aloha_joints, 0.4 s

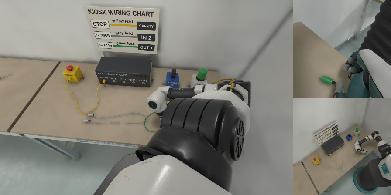R joints -33 58 97 -114 103 52, 54 -410 40, -27 -33 -90, -78 62 0, 15, tips 17 26 106, 17 68 107, 7 43 74, -10 40 66, -22 39 59. Torso joints 433. Base. Head -57 53. Camera 30 -68 727, 33 -50 -80, -84 -55 0
[-0.574, 1.020, 1.696, -1.990, 1.803, 0.915, 0.16, 0.017, 0.026, 0.106, 0.017, 0.068, 0.107, 0.007, 0.043, 0.074, -0.010, 0.040, 0.066, -0.022, 0.039, 0.059, 0.433, 0.000, 0.000, 0.000, -0.988, 0.925]

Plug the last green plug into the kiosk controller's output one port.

[-0.590, 1.027, 1.674, -1.989, 1.776, 0.891, 0.15, 0.017, 0.026, 0.106, 0.016, 0.069, 0.108, 0.007, 0.044, 0.073, -0.010, 0.040, 0.066, -0.021, 0.039, 0.059, 0.433, 0.000, 0.000, 0.000, -0.988, 0.925]
